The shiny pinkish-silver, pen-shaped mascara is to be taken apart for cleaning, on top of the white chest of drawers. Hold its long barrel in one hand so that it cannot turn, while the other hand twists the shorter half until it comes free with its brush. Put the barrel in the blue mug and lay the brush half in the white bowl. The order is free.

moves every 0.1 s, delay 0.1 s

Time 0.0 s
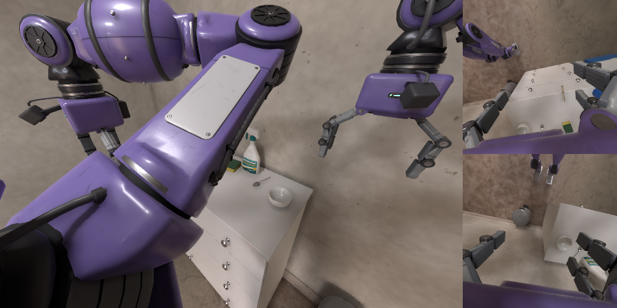C529 R569544319500600500425500566128e609508249 L430555329500600500425500566128e514495327

hold
R499501501501502500500e500497498 L501502502500503500500
R497503502502506501494e500491494 L502504506500507500491
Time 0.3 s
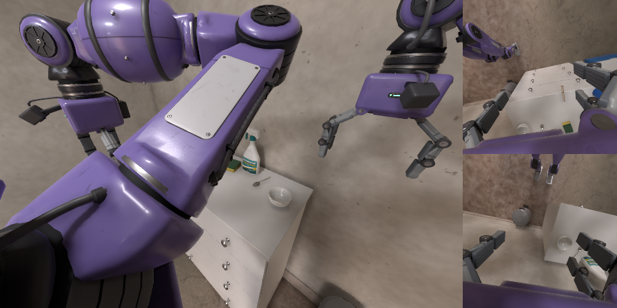C529 R569544319500600500426500567128e609508249 L430555329500600500426500567128e514495327

R494506505503513503500 L505508513500514500500
R491509508505520505488e503499495 L509514521500523500486
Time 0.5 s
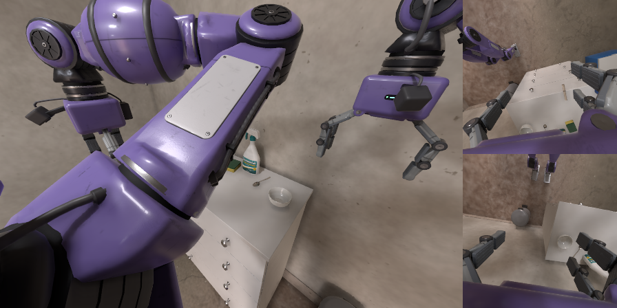C529 R568546320498600503433497574122e609506247 L431557332500600500434500575119e515495326

R488514511506527507500 L512519529500531500500
R485516513508533509493 L514523535500538500485
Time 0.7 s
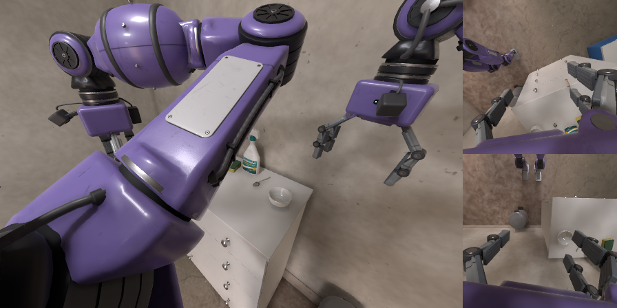C529 R565549322495599508450490586116e610507246 L434561338500600499453501588108e517495325

R482519515508537512500 L515526538501543500500e504497495
R481519515507539514492 L516527540501545500485e501497497
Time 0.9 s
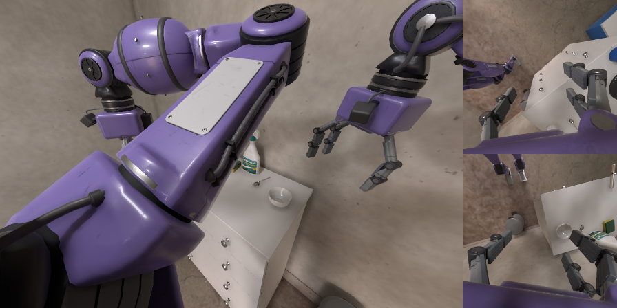C529 R561553325490598517478481596109e612509245 L437567346500600499485501599098e517495324

R481519515507539516500 L517527541501546500500e499499500
R481520516506538518492 L517528541501546500485e496501504
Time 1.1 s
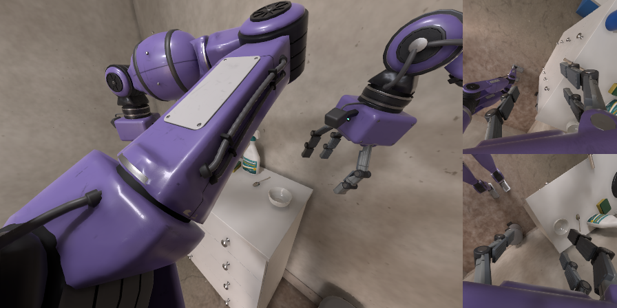C529 R558556328486596523502477597101e612509245 L440572353500600499512501599086e518495325

R481520516505538520500 L517527541501545500500e494502506
R481521516504537522492 L516527541501545500486
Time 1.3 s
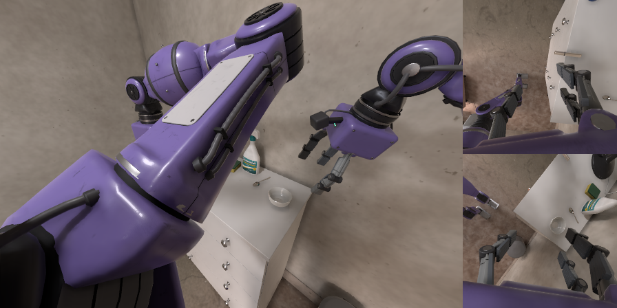C529 R552562332480592534542476588094e615513244 L444580365500600499553501585076e516496326

R480518516503536523500 L516527541501545500500
R481520515502535525493 L516528540501546500486
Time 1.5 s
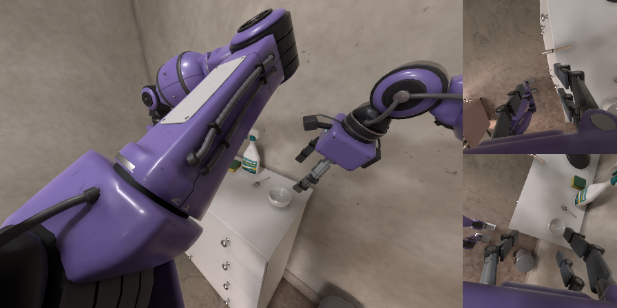C529 R548566336475587543568484572087e616516244 L448586374500600499579501561065e514498329

R481519515501534527500 L515528540501545499500
R481519516500533528493 L515528540501544499489
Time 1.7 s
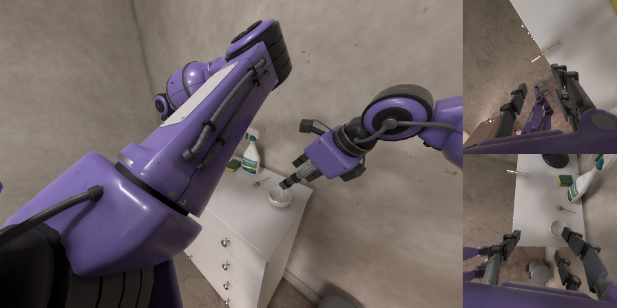C529 R544570339470581550586500551081e617521244 L452592383500600499595500530054e511500332

R480520516500531529500e503523504 L514529538501540500500
R480520515499530531492 L513530534501535500496
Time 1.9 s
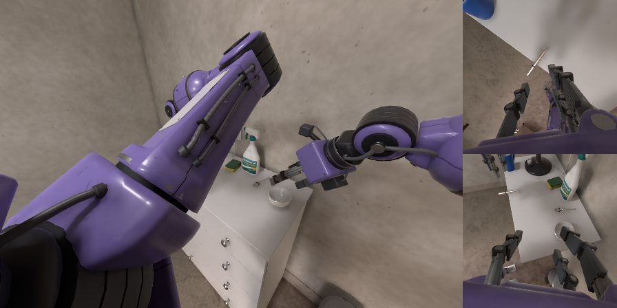C529 R540575343467574558594520528074e617526245 L455599391500600498600500498046e509504335

R481519515498528532500 L511532528502529499500
R481520516497527533493 L509533523501522499500e494527513
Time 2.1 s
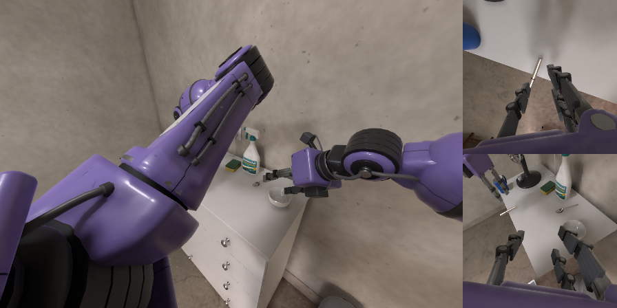C529 R535579346463567564590544507066e618534247 L458606398500600499597500475043e506509339

R481519516496525535500 L506531519501515500500e501534511
R481519516496524536493 L504527514501511500497e505533508
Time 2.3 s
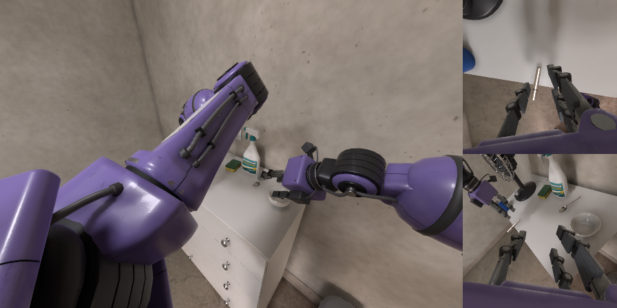C529 R531583350459559570575566489059e617547248 L460613403500600499593500463043e506517342

R482520516495523537500 L502520509501507500500e504527505
R482518516495521537493 L502512505501504500500e503518503
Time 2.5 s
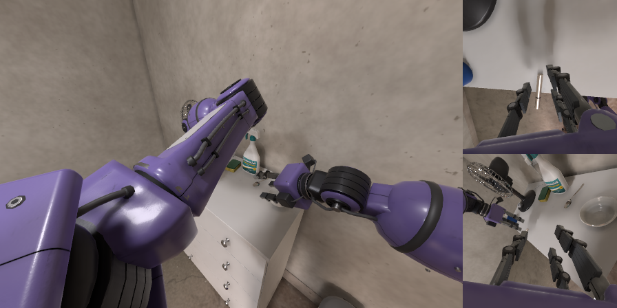C529 R527587352457552573557579477052e616555248 L460617404500600499591500458040e507520342

R483516516495518537500 L501505503e502509501
R484519516495516538496 L499504500
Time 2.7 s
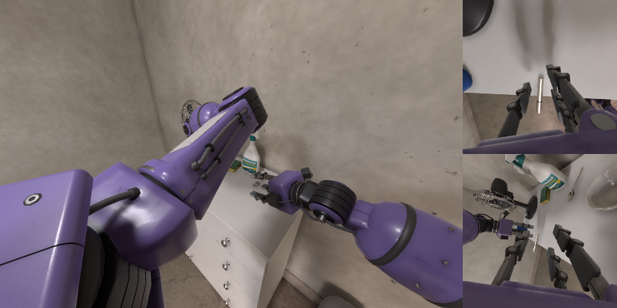C529 R523591356454543578528590466045e611572248 L461619405500600500590500456040e508525343

R487515516496514534500
R490513514496511528500
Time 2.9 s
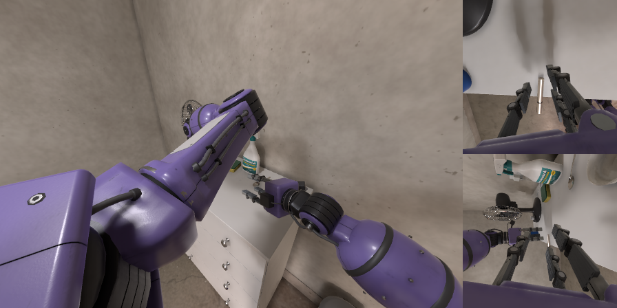C529 R520594359452534581498592461042e603589246 L461619405500600500590500456040e508526343

R493509511497507520500
R495506507498505513500
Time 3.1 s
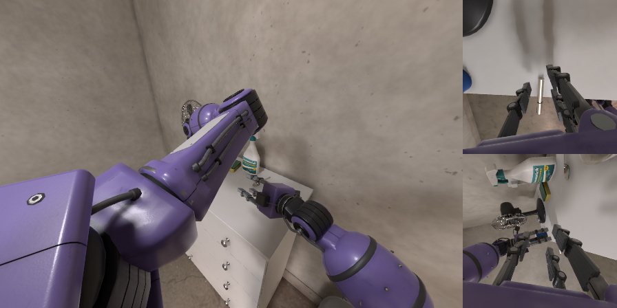C529 R517597363452526584475587458041e592604244 L461619405500600500590500456040e508526343

R498504503499503507500
R499502501500501503503
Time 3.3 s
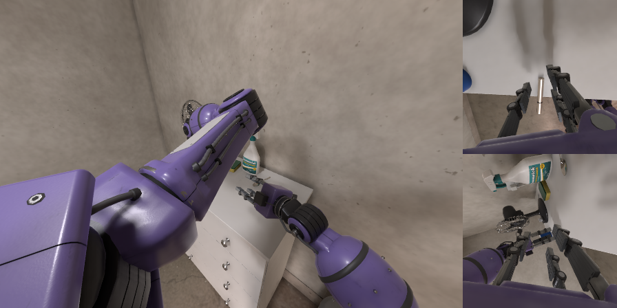C529 R517598363453524585469585458041e590606243 L460619405500600500590500456040e508526343

R500500500500500501503
R500500500500500500503
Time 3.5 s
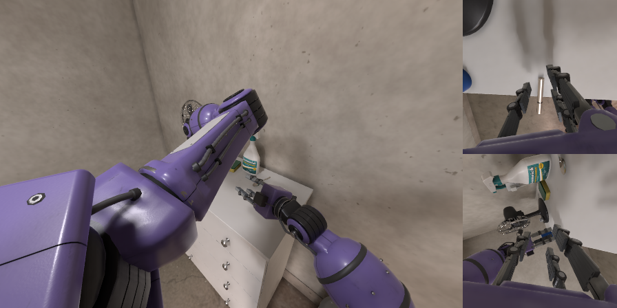C529 R517598364453524585467585458041e589608243 L460619405500600500590500456040e508526343

R500500500500500499497
hold
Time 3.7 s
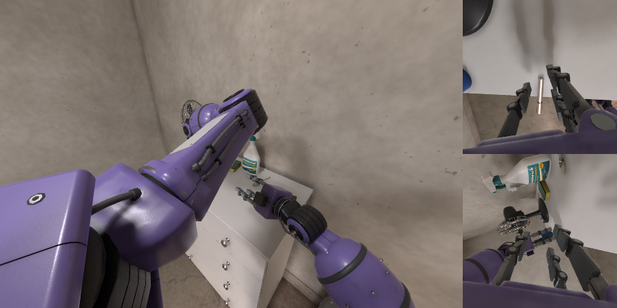C529 R517598364453524585468585458045e589608243 L460619405500600500590500456040e508526343

hold
hold
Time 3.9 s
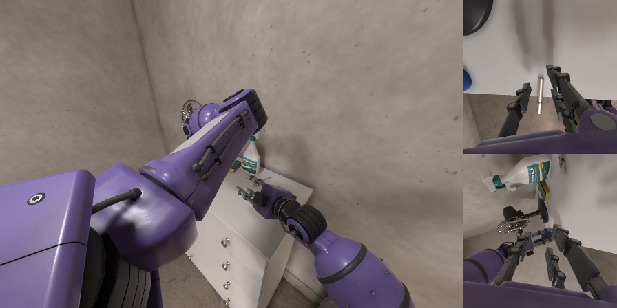C529 R517598364453524585468585458040e589607243 L460619405500600500590500456040e508526343

L500505500
L500511500e502513501
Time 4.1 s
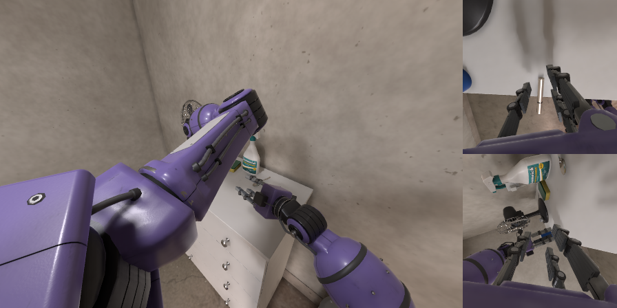C529 R517598364453524585468585458040e589607243 L460619405500600500590500456040e508526343

L500518500e504524502
L501524501e504528501
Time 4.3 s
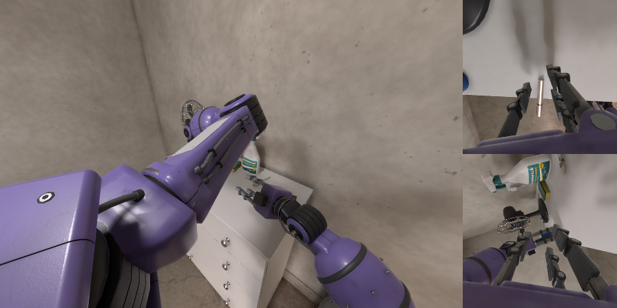C529 R517598364453524585468585458040e589607243 L460624406500600500590500457040e509531344

L501524501e504528501
L501518500500500499467e502520501
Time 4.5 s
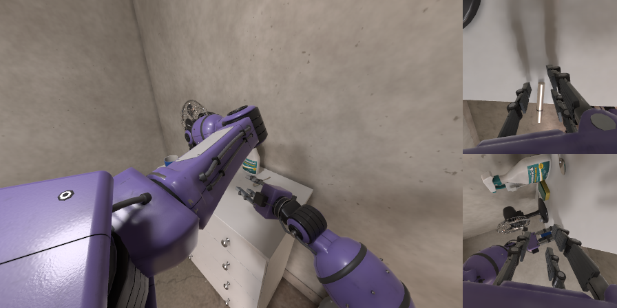C529 R517598364453524585468585458040e589607243 L461628406500600500590500456040e509535344

R500500500 L501512499e500510501
L500506500
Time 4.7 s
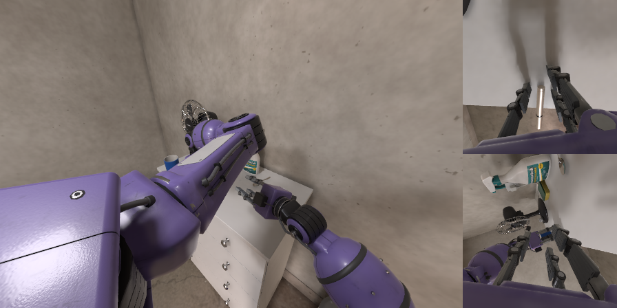C529 R517598363453524585468585458040e589607243 L461632405500600499590499456040e510540344

L500503500
hold
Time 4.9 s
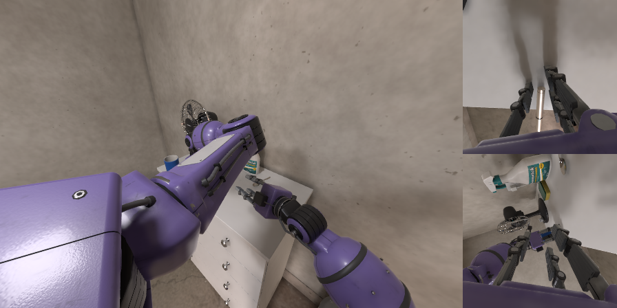C529 R517598364453524585468585458040e589607243 L461633405501600500590499456014e509541344

hold
hold
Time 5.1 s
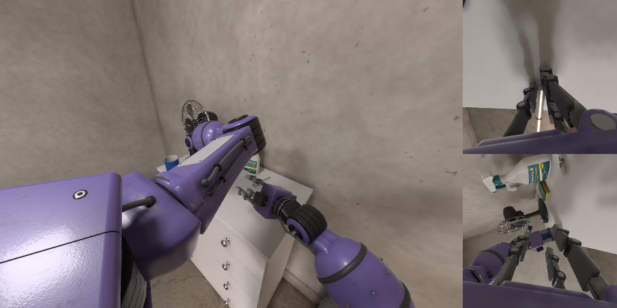C529 R517598364453524585468585458040e589607243 L461633405501600500590499457014e509541344

hold
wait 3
L500497500
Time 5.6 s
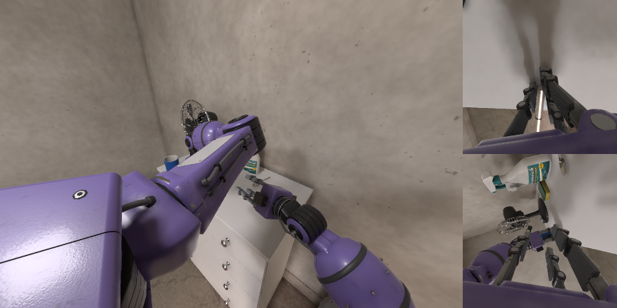C529 R517598363453524585468585458040e589607243 L461633405501600500590499456013e509541344

L501492500500499500500
L503485500500493500500
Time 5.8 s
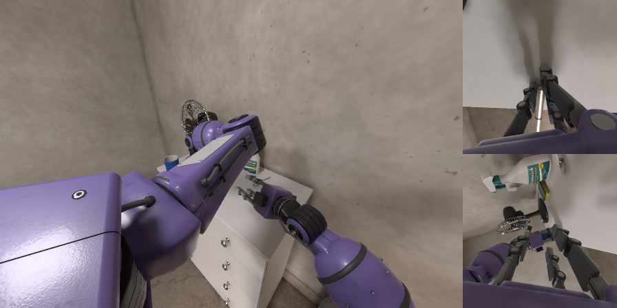C529 R517598363453524585468585458040e589607243 L461631405501600500590499457013e510540344

L507480499500486501500
L511476498500478501500
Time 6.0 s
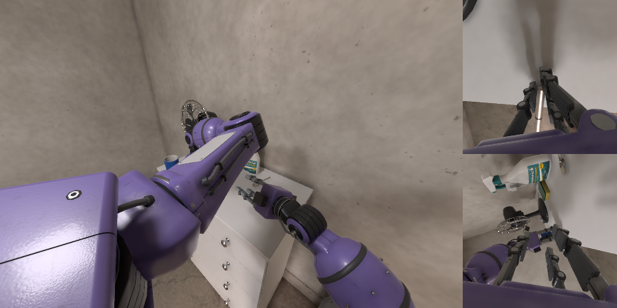C529 R517598363453524585468585458040e589607243 L462627405500600500594500467013e512537343

L514474497499472500500
R499500501e501498501 L515473497499470500500
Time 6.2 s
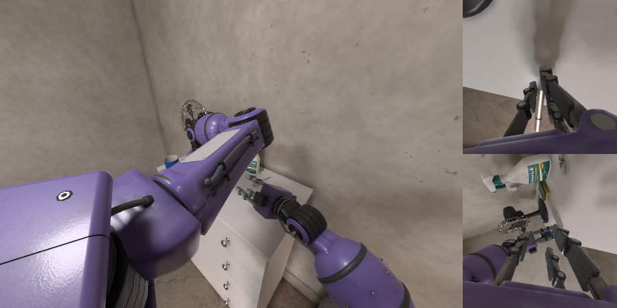C529 R517598364453524585468585458040e589607243 L465622405500600500598500482013e513536342

R497500503e499497503 L515473498500470500500
R495500506e496498505 L516473498500470500500
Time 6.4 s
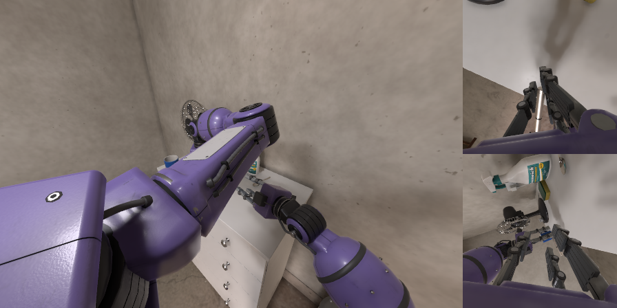C529 R516598364453524585468585458040e589607244 L469615404500600500599500512013e517531339

R494501508e494499507 L515474497499470500500
R493501509e493500509 L515474497499469500500
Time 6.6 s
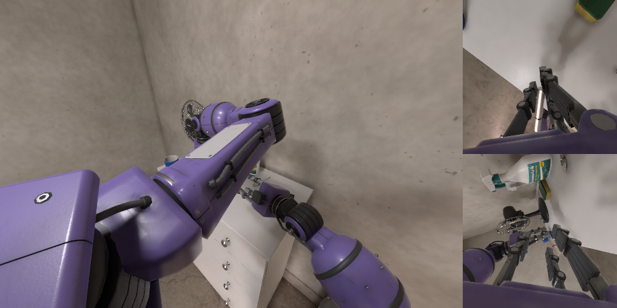C529 R515598366453524585468585458040e588607245 L473609404500600500594500534013e520528337

R492500510e493499509 L515473497500469500500
R492500510e492498509 L515474498500471500500
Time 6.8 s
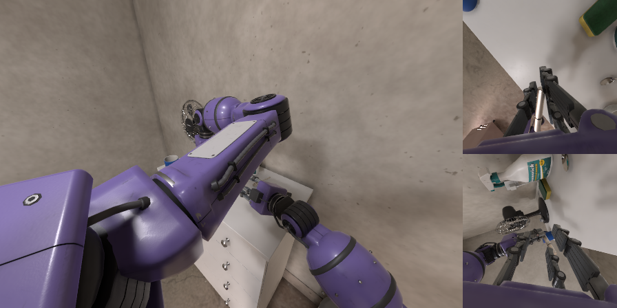C529 R513598368453524585468585458040e587606246 L475604403500600500586500551013e521527335

R493500509e493498508 L514476498499472500500
R492501509 L511482498499479500500
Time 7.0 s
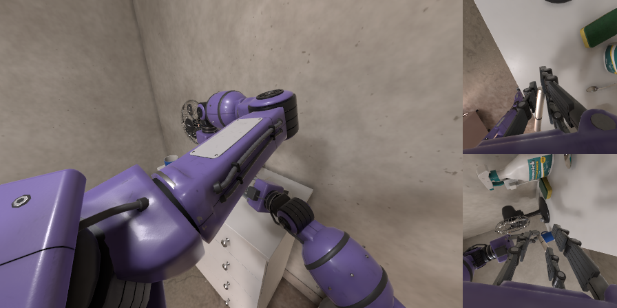C529 R511598371453524585468585458040e584606250 L479597403500600500569500573013e524524332

R493500509 L506488499500487500500
R495499507 L503494500500493500500
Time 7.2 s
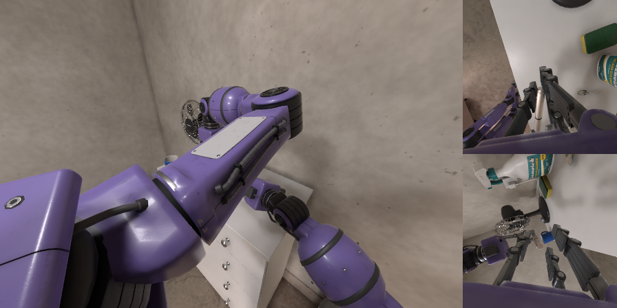C529 R510599372453524585468585458040e583606250 L480595402500600500562500579013e525523332

R497500504
hold
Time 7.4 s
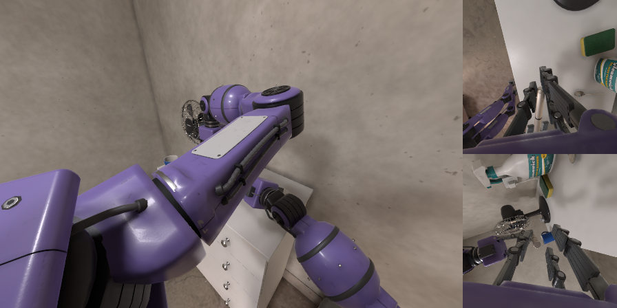C529 R509598373453524585468585458040e582605252 L481594402500600500559500581013e526523331

hold
R500499500
hold
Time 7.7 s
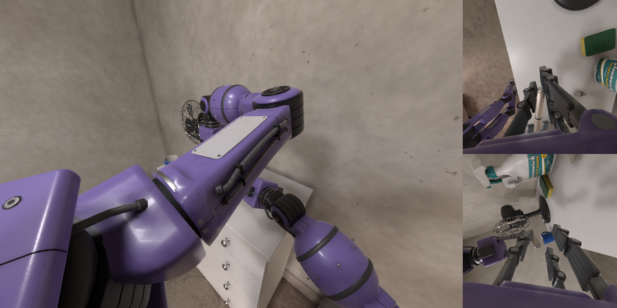C529 R509598374453524585468585458040e581605252 L481594402500600500559500581013e525523331

hold
hold
R498501501500501500497
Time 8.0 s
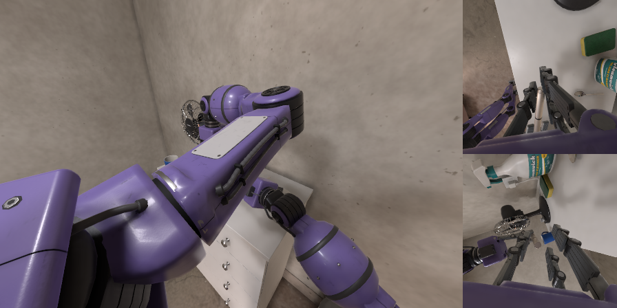C529 R509598374453524585468585458040e581605252 L481594402500600500559500581013e525523331

R495501503500501500491
R491501507500502500500
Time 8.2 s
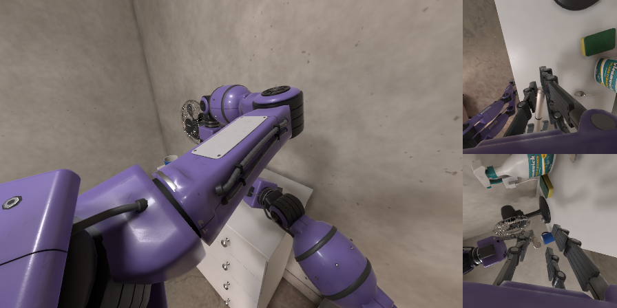C529 R508599374453524585468585458040e580606252 L481594402500600500559500581013e525523331

R488501511500502500485e483502509
R486501514e485498512
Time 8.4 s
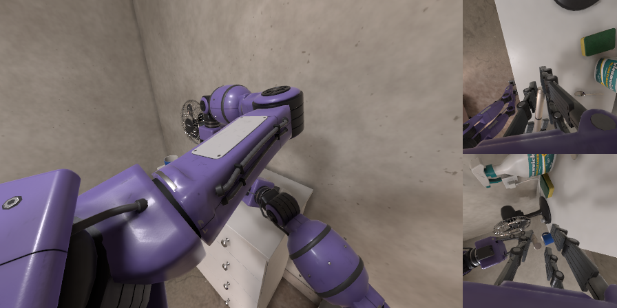C529 R505599377455524586467585459024e576607255 L481594402500600500559500581013e526523331

R488500515500501500500e486495513
R491500512
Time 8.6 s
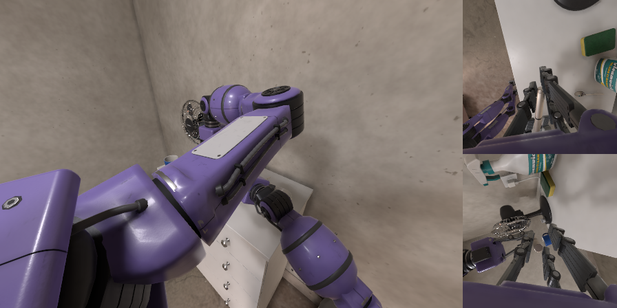C529 R502599380455524586467585459025e573606257 L481594402500600500559500581013e526523331

R494500507
R497500503
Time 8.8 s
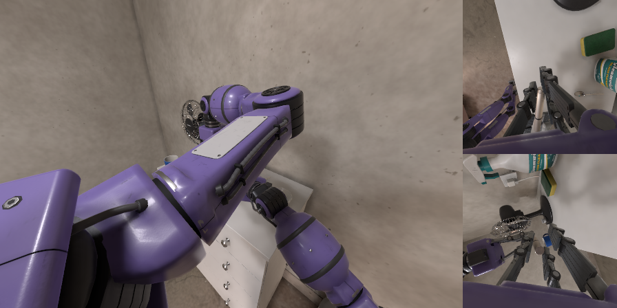C529 R501599382455524586467585459025e572605258 L481594402500600500559500581013e526523331

R499499501500500500503
hold
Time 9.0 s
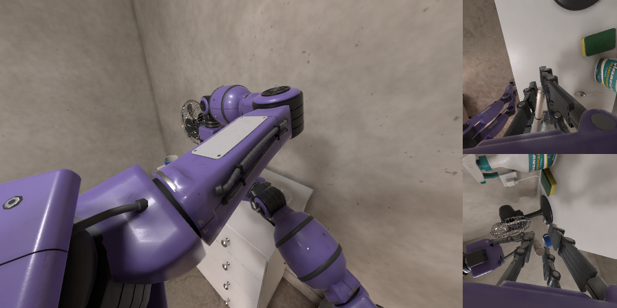C529 R501599382455524586467585459025e571605259 L481594402500600500559500581013e525523331

R500500499500500500482
hold
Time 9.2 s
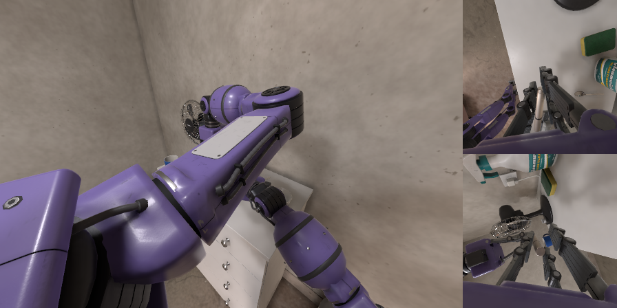C529 R501599382455524586467585459028e571605259 L481594402500600500559500581013e525523331

hold
hold
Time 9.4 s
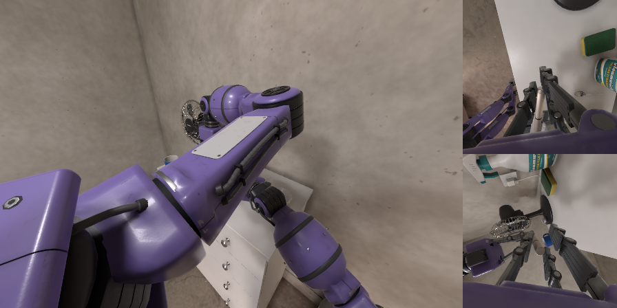C529 R501599382455524586467585459020e571605259 L481594402500600500559500581013e525523331

hold
hold
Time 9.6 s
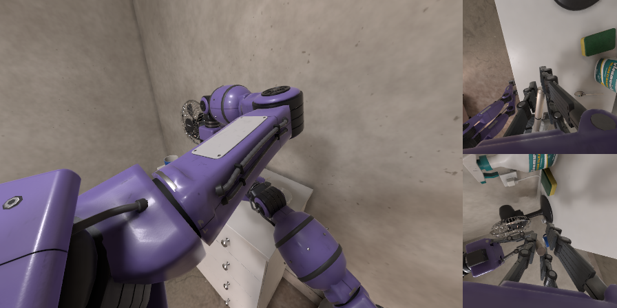C529 R501599382455524586467585459014e571605259 L481594402500600500559500581013e525523331

hold
hold
R501500501503500496500
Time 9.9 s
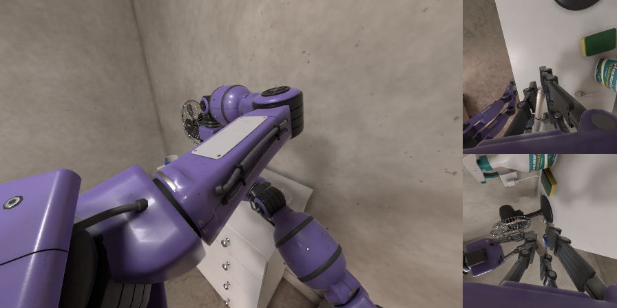C529 R501599382455524586467585459014e571605259 L481594402500600500559501581013e525523331

R501499501507500491500
R501499500510500486500
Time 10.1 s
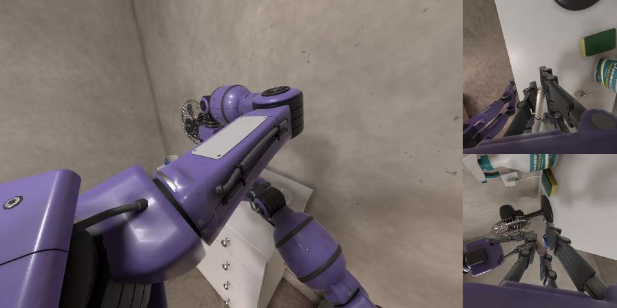C529 R501599382456523587470588462013e570606259 L481594402500600500558500581013e525523331

R500498500513500482500
R500497500516499479500e477521489
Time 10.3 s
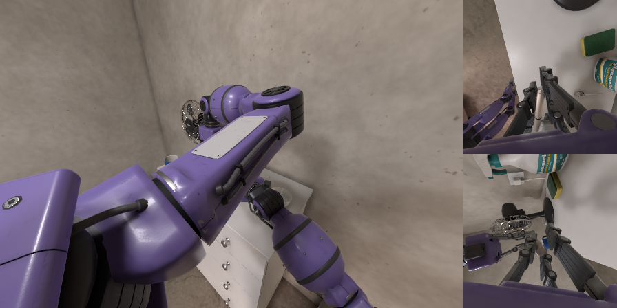C529 R501598382459521589478592468013e570606258 L481594402500600500558500581013e525523331

R500497500518499477500e456533481
R500497500520500474500e450532479
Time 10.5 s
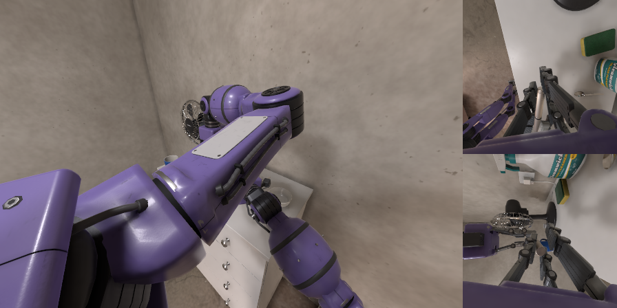C529 R501598382461517591493598479013e565610256 L481594402500600500558500581013e525523331

R500496499522500470500e459523482
R499496499524500468500e476514486
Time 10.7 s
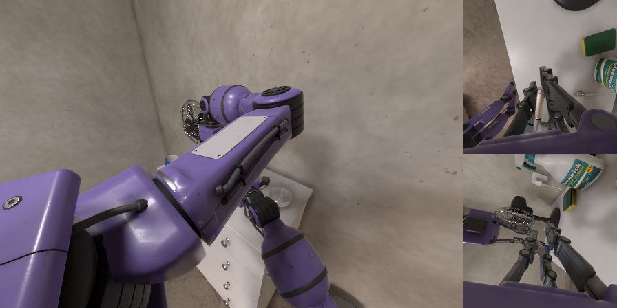C529 R501597382464508593519598499013e551620249 L481594402500600500559500581013e526523331

R499496499527500465500e495506491
R498496498530500461500e509501496
